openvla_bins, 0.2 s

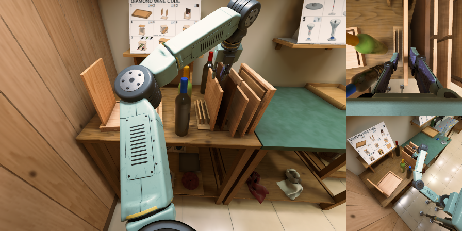R 204 -183 590, 4 44 90, 100 1 -6, 27. Base. Camera 509, 0 -78 -63

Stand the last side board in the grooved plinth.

128 134 140 128 128 128 57 128 128 128
